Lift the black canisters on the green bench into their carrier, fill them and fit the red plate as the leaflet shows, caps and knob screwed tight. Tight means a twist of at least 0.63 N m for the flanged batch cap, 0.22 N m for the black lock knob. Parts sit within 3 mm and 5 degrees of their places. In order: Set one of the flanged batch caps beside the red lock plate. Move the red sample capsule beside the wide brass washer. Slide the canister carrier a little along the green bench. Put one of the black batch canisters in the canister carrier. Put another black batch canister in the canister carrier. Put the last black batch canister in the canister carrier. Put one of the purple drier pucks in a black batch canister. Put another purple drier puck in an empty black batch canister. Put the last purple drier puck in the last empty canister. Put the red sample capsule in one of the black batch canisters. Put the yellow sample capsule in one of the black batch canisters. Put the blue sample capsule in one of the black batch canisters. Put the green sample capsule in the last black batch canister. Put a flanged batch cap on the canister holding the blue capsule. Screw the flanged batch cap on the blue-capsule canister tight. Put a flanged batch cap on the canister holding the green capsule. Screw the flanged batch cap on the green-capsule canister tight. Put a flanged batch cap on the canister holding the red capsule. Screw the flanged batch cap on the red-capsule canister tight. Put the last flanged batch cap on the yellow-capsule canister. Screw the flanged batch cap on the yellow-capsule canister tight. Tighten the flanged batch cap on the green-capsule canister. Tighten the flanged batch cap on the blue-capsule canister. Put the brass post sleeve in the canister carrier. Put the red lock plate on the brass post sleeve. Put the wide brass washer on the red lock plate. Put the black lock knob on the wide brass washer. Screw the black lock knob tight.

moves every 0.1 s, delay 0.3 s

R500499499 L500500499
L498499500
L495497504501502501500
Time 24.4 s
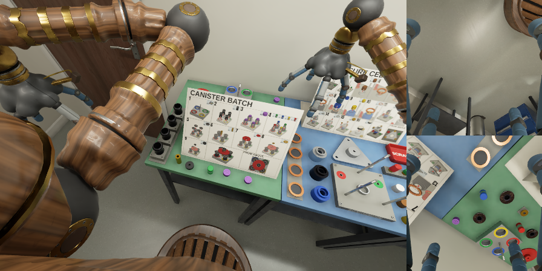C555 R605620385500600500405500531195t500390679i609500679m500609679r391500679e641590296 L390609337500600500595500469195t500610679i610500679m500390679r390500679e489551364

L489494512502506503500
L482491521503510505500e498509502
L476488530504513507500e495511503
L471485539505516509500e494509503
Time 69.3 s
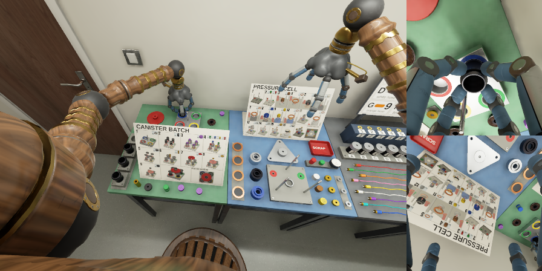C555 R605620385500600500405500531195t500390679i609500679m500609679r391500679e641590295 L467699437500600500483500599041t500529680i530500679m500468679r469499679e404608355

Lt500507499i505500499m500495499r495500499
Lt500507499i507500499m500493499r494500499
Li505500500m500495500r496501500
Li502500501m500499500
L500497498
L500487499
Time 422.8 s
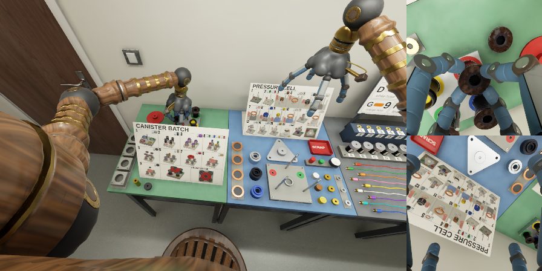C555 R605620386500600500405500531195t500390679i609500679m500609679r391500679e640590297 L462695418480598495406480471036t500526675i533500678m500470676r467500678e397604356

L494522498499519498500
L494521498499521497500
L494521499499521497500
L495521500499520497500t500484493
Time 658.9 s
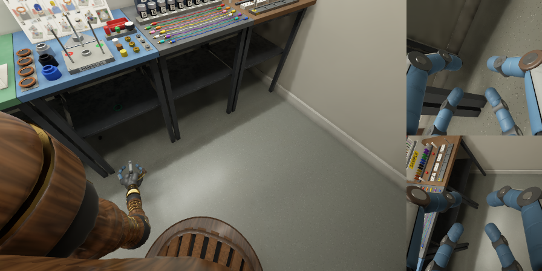C555 R614489381524564573499575434060t500460679i539500678m500540679r461500679e648508266 L374780381463530588592526529060t500540679i540500679m500460679r460500679e438675271

R499501499 L500501499e500502500
R499507499e500509502 L500507499e500508500
R500515499e500517501 L500515500e500516501
R500521499e501522501 L500522500e496520503
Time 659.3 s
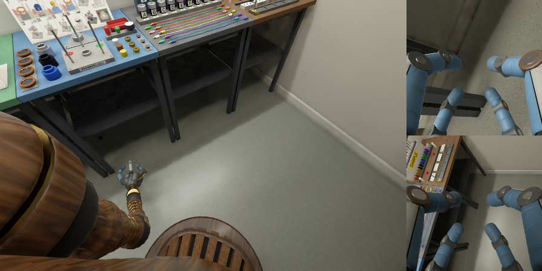C555 R614489381524564573498575434060t500460679i539500678m500540679r461500679e648508266 L374780381463530588592526529060t500540679i540500679m500460679r460500679e438675271

R500525498e502524501 L500526500e491519506
R499523498e501523501 L499523500e493519504
R499520499e500521501 L500520500e498520502
R499518499e499520502 L500519499e501520500
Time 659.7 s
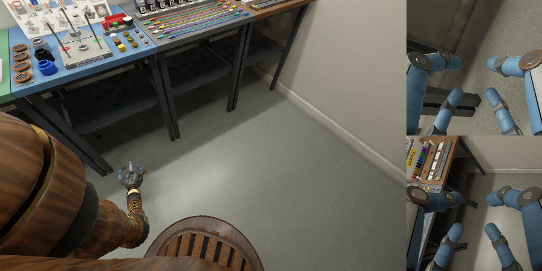C555 R614490381524564573498575434060t500460679i539500678m500540679r461500679e649509266 L374782381463530588592526530060t500540679i540500679m500460679r460500679e436675272

R499517499e499520502 L501518500e502520498
R499513499e497517502 L500513500e509521494
L500505500e508513495
R500500498
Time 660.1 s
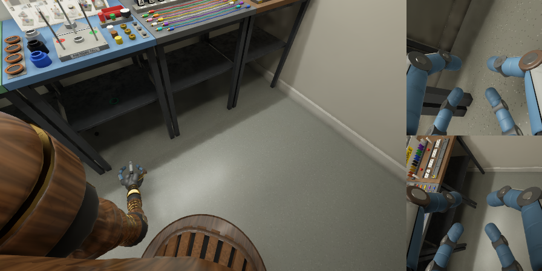C555 R614490381524564573498575434060t500460679i539500678m500540679r461500679e649509266 L374782381463530588592526529060t500540679i540500679m500460679r460500679e436675272

hold
hold
hold
hold
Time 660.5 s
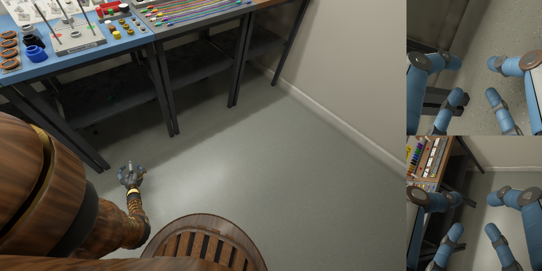C555 R614489381524564573499575434060t500460679i539500678m500540679r461500679e648508266 L375780381463530588592526529060t500540679i540500679m500460679r460500679e438675271

B503503500
B507509500
B512515500
B517521501
B521527501
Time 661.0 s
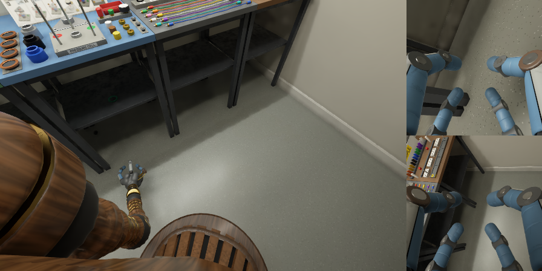C555 R614489381524564573498575434060t500460679i539500678m500540679r461500679e647508267 L374780382463530588592526530060t500540679i540500679m500460679r460500679e437675272

B525533501
B529537501
B533541501
B536545501
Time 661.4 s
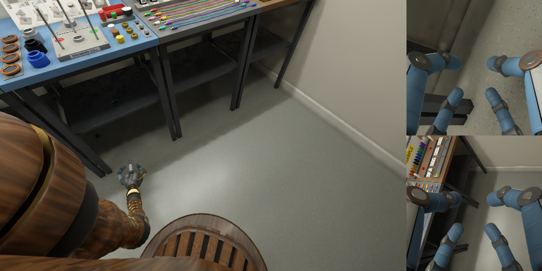C555 R614489382523564573498575434060t500460679i539500678m500540679r461500679e646508269 L374780382463530588592526530060t500540679i540500679m500460679r460500679e436675273

B538549501
B540551501
B541553501
B542554502
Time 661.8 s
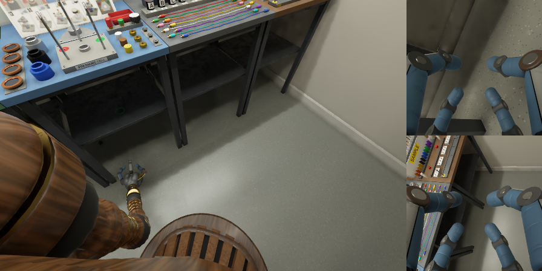C555 R614489381523564573498575434060t500460679i539500678m500540679r461500679e646508269 L374780381463530588592526530060t500540679i540500679m500460679r460500679e436675274

B543554502
B543554501
B542553501
B540551502
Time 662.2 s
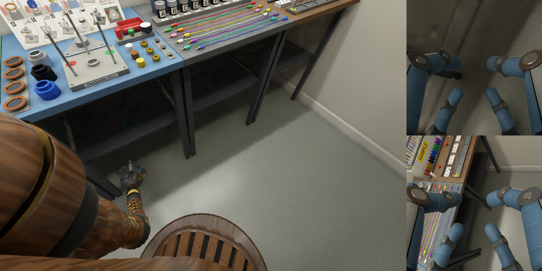C555 R614489381524564573499575434060t500460679i539500678m500540679r461500679e646508269 L375780381463530588592526530060t500540679i540500679m500460679r460500679e436675274

B538549502
B535545501
B533541501
B530537501
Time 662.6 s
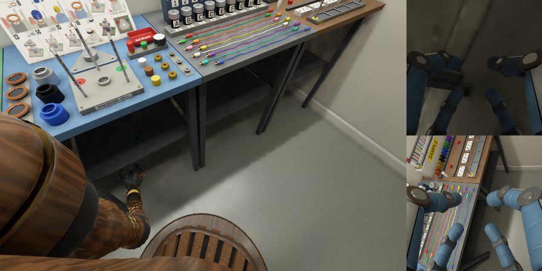C555 R614489381524564573499575434060t500460679i539500678m500540679r461500679e646508268 L375780381463530588592526529060t500540679i540500679m500460679r460500679e436675273

B525533501
B521527501
B517521500
B512515500
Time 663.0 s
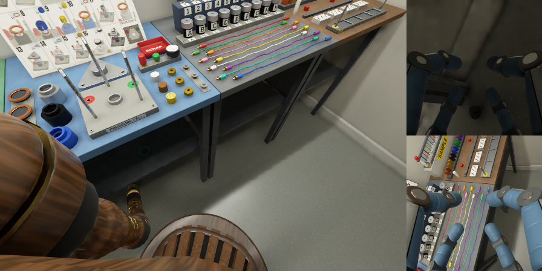C555 R614489381524564573499575434060t500460679i539500678m500540679r461500679e647508267 L375780381463530588592526529060t500540679i540500679m500460679r460500679e437675272

B507509500
B503504500
hold
hold
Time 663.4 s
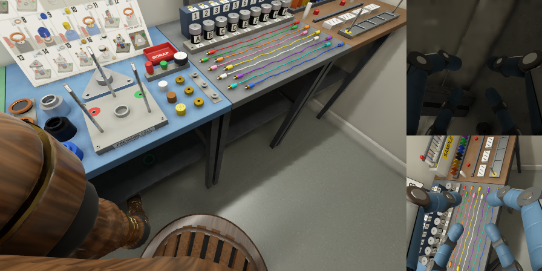C555 R614489381524564573499575434060t500460679i539500678m500540679r461500679e648508265 L375780381463530588592526529060t500540679i540500679m500460679r460500679e438675271

hold
hold
hold
hold
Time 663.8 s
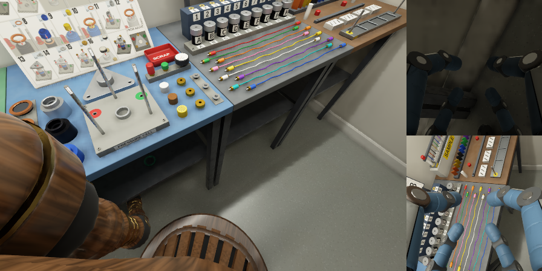C555 R614489381524564573498575434060t500460679i539500678m500540679r461500679e648508266 L374780381463530588592526530060t500540679i540500679m500460679r460500679e438675271

hold
B500501500
B501503500
B503506500
B505509500
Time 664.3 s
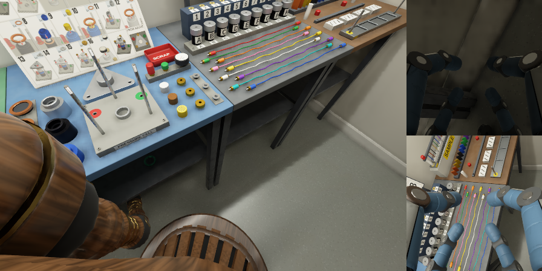C555 R614489381524564573498575434060t500460679i539500678m500540679r461500679e648508266 L374780381463530588592526530060t500540679i540500679m500460679r460500679e438675271

B505511500
B505512500
B505511500
B505510500
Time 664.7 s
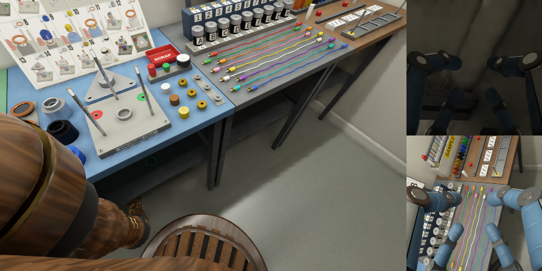C555 R614489381524564573498575434060t500460679i539500678m500540679r461500679e647508266 L374780381463530588592526530060t500540679i540500679m500460679r460500679e437675271

B503508500
B502505500
hold
hold
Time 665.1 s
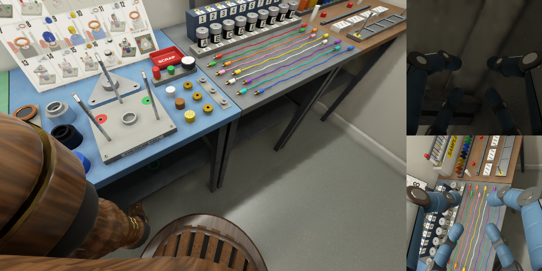C555 R614489381524564573499575434060t500460679i539500678m500540679r461500679e648508266 L375780381463530588592526530060t500540679i540500679m500460679r460500679e438675271

hold
hold
hold
L498498498501499499500t500503500i504500500m500496500r497500500
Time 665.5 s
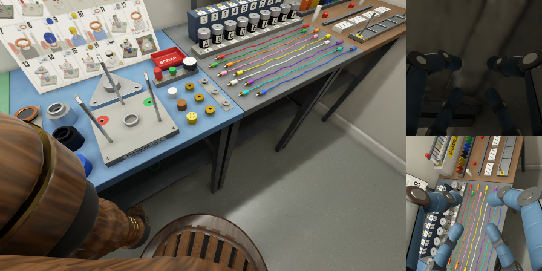C555 R614489381524564573498575434060t500460679i539500678m500540679r461500679e648508266 L374780381463530588592526530060t500540679i540500679m500460679r460500679e438675271

L497497496502497499500t500509500i509500500m500491500r491500500
L496496496503496499500t500514500i514500500m500486500r486500500
L496496496503496499500t500516500i517500500m500483500r483500500
L496496495502497499500t500517500i518500500m500482500r482500500
